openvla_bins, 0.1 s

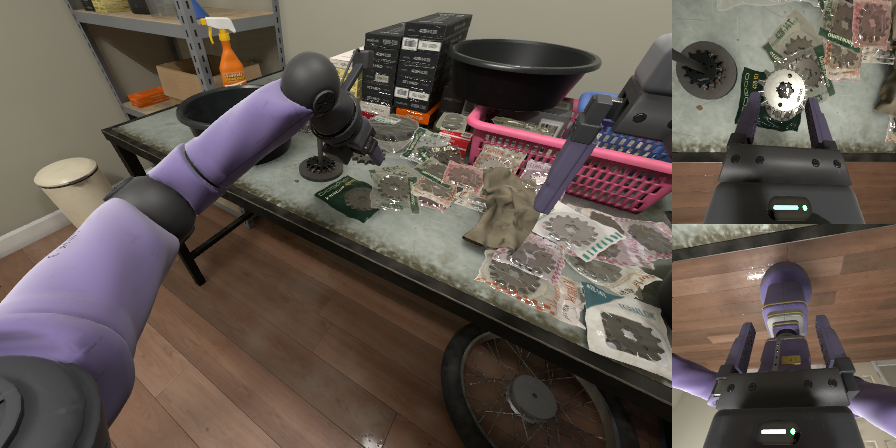R 184 -6 177, 0 73 68, 83 37 -41, 68. L 44 -119 458, 40 18 90, 81 40 -44, 50. Camera 329, 0 -73 -68

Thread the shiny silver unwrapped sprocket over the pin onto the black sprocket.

128 128 128 128 128 128 255 121 119 133 128 116 119 151
